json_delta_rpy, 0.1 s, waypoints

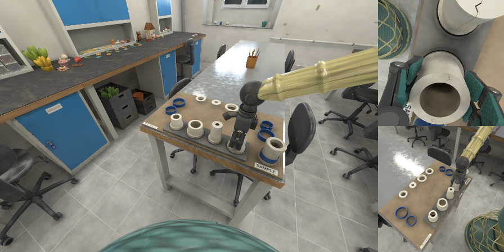R 556 -211 940, 0 0 -100, 89 -45 0, 66. Base. Camera 134 1 1400, 74 1 -67, 2 -100 0

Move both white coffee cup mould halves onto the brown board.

{"arm": {"position": {"x": 0.7, "y": -0.5, "z": 10.2}, "rotation": {"roll": 0.0, "pitch": -0.1, "yaw": -0.5}, "grip": 0.48}, "base": {"forward": -0.3, "left": 0.0, "turn_left": 0.0}}
